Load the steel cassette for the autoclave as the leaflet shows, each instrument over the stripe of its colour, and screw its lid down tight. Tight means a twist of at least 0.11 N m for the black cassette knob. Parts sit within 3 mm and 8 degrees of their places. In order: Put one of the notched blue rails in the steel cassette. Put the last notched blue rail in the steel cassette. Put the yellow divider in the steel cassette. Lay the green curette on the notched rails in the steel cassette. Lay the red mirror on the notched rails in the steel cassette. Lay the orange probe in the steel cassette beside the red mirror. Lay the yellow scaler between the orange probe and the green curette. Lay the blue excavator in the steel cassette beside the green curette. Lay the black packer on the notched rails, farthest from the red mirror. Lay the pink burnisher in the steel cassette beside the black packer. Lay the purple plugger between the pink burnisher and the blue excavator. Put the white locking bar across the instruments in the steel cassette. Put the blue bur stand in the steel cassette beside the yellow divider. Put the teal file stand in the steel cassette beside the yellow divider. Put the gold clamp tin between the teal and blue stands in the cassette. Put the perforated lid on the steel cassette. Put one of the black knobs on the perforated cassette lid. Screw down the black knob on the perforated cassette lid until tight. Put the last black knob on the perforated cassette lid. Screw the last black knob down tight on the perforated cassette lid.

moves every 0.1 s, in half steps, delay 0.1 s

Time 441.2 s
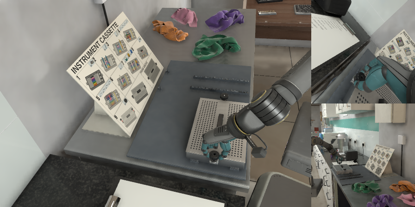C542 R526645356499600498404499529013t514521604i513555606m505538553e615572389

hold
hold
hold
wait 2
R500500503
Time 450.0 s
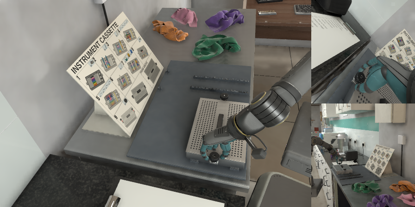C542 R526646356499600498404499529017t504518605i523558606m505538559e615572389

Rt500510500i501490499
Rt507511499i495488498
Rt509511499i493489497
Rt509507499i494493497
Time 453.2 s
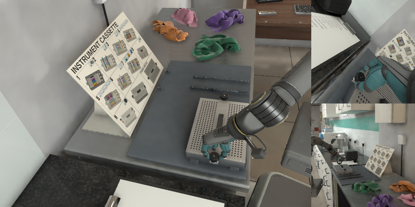C542 R526646356499600498404499529013t512521604i514555606m505538559e615572389

Rt503497500i499504500
Rt501496500i499504500
Rt497497500i503503500
Rt490499500i510500500
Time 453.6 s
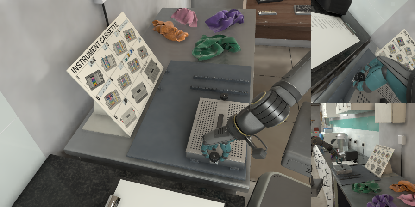C542 R526646356499600498404499529017t515518604i513559606m505538559e615572389

Rt485504500i514496500
Rt485507500i512493500
Rt492508499i506492499
Rt501510499i499490498
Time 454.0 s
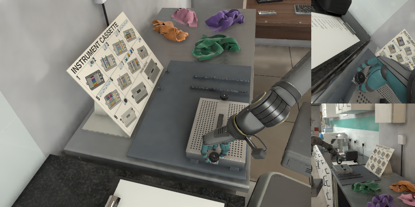C542 R526646356499600498404499529012t499521605i527555606m505538559e615572389

Rt508512499i494488497
Rt510508500
hold
Rt510507499i495493497
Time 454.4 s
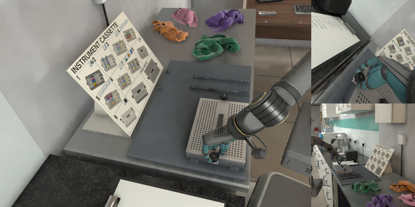C542 R526646356499600498404499529005t500526604i526549606m505538559e615572389

Rt510507499i493493497
Rt511507498
Rt512507498i493492497
Rt512509497i493491496
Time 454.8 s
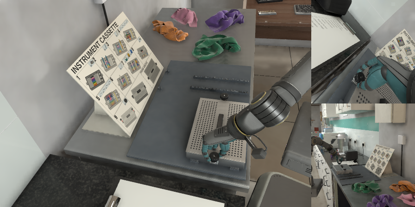C542 R526646356499600498404499529009t504523604i522552606m505538559e615572389

Rt512510497i494490497
Ri495489497
Rt505500500i496500500
Rt504498499i498502499
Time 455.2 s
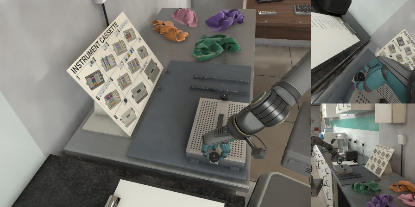C542 R526646356499600498404499529013t513521605i513556606m505538559e615572389

Rt502496499i499504499
Rt499497499i501503499
Rt492498500i507501500
Rt486503500i513497500
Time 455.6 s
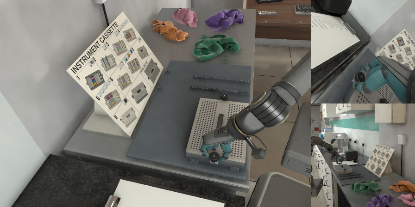C542 R526646356499600498404499529019t514517604i513559605m505538559e615572389

Rt485506500i515494500
Rt490508500i509493500
Rt498509500i502491499
Rt505511500i495489498
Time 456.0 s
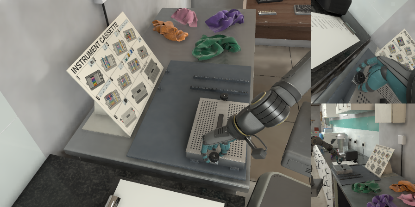C542 R526646356499600498404499529010t498523604i528553606m505538559e615572389

Rt508511499i493488497
Rt509507500i494492498
R500500503t510507499
Ri494493497
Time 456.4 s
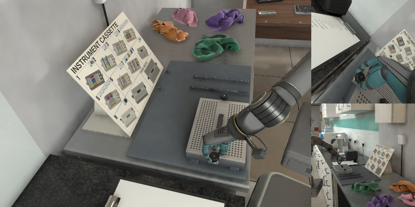C542 R526646356499600498404499529006t501525604i525550606m505538559e615572389

Rt510507498i493493497
Rt511508498i493492497
Rt511509497i493492496
Rt510510497i494491497
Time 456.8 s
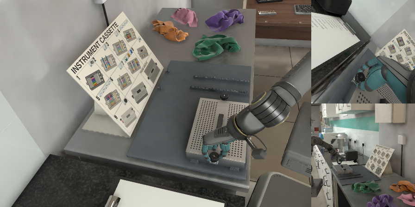C542 R526646356499600498404499529011t506522605i520553606m505538559e615572389

Rt509512497i495490497
Rt507512497
Rt503499500i498501500
Rt501496500i499504500
